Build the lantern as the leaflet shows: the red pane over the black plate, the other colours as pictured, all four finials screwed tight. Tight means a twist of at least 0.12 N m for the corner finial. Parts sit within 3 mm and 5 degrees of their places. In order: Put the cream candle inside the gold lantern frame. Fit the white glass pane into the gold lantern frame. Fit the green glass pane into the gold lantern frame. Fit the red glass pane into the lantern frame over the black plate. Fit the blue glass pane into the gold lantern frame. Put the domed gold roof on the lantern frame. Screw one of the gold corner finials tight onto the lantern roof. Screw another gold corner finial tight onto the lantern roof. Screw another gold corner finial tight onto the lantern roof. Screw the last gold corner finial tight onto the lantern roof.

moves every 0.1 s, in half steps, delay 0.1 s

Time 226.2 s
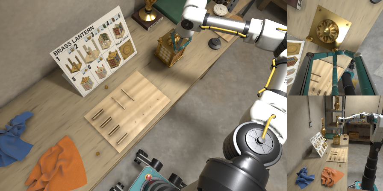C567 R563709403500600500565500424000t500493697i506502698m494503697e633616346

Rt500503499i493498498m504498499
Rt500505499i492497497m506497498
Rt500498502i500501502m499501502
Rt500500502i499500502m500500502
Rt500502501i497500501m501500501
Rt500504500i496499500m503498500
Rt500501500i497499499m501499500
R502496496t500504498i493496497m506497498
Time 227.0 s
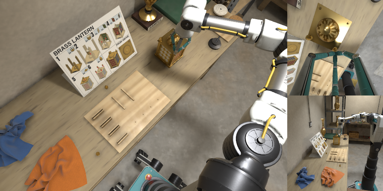C567 R563709403500600499565500424000t500493700i505503700m494503700e633616346

R502490496t500502498i496498497m503498498
R502484496t500501499i499499498m502499499
R502480501502488501500t500494501i506504500m494504500
R502482505503476499500t500488500i511507500m489507500
R505486509503464499500t500486500i513508500m487508500
R504490511501462498500t500491500i509505500m492505500
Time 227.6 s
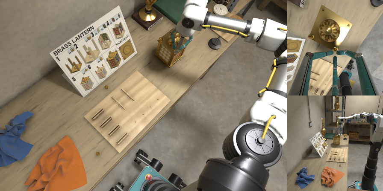C567 R563706404500600500573500432023t500482699i515509699m484509699e634616346

R503494508500472500500
hold
hold
hold
hold
R501516498
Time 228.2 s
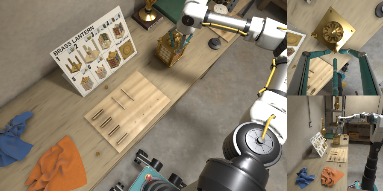C567 R564706406500600500581500441031t500478699i519511699m481511699e633616346

R500534500
R500546500
R500540500
R501526498500500500500
R500512496
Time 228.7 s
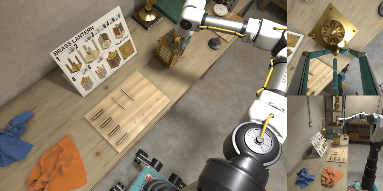C567 R564713406500600500581500441031t500478699i519511699m481511699e632617347

hold
hold
hold
Rt500505500i496498500m504498500
hold
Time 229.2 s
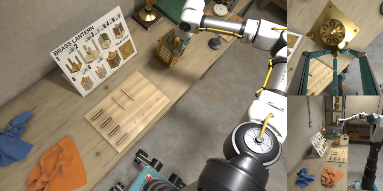C567 R563714406500600500581500441026t500481699i517510699m483510699e631617347

Rt500505500i496498500m504498500
Rt500505500i496498500m504497500
Rt500505500i496498500
Rt500501500i496498500m504498500
R502498496t500499500i496497500m499500500
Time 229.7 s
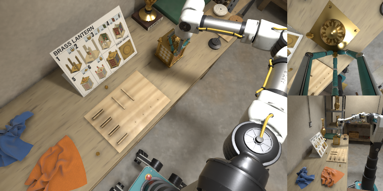C567 R564714406500600500581500441017t500484700i512507700m486508700e631617347

Rt500505498i496497498m505497498
Rt500512496i489494495m512493495
Rt500513496i488493495m514492495
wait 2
R502496496500526500500i489494496
R502496496500574500500t500511497
R503496495500618500500
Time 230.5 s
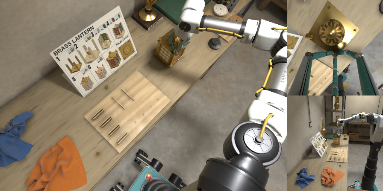C567 R564714406500600500572500430014t500487699i511506699m488508699e631617347

R503496495500644500500
R503496495500650500500
R503496495500652500500t500512496i486495495m513490495
R503496495500652500500t500514495i484494494m515488493
R500496496500654500500i484493494m516488493
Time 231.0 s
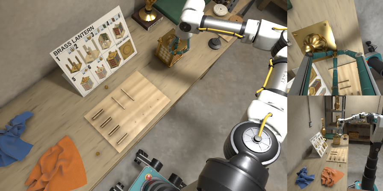C567 R564714406500600500473500404014t500487699i511506699m488507699e632617347

R500496496500654500500
R500496496500654500500
R500496496500654500500
R500496496499652502500
R500494496499652502500
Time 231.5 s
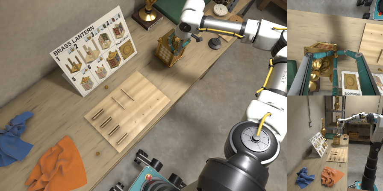C567 R564714406500600500402500483013t500488699i511506699m488508699e632617347

R500494496500652500500
R499494497500654500500i483493494m516487493
R497494496500654500500
R499494497500654500500
R499494497500654500500
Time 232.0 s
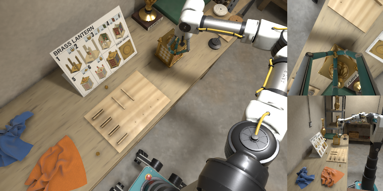C567 R563714405500600500441500581013t500488699i511506699m488508699e631617347

R499494497500654500500
R501494498500652500500
R501494498500652500500t500512496i482494493
R501494498500652500500
R501494498500654500500
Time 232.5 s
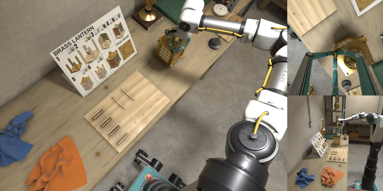C567 R563714406500600499547500588013t500488699i511507699m488508699e631617348

R502494496502654501500
R504494497502654501500
R504494497500652500500
R502494496500628500500t500507498i491497497m508493497
R502494496500584500500t500501500i500501500m500501500
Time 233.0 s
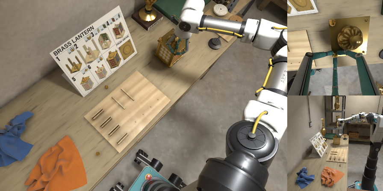C567 R563714406500600500600500498014t500487699i511506699m487507699e631617347

R501494494500540500500t500499500i501501500m499501500
R500494496500512500500t500499500i501501500m499501500
R500496496500476500500t500498500i501501500m498501500
R500496496500426500500i502501500
R501496494500382500500t500495500i504503500m497501500
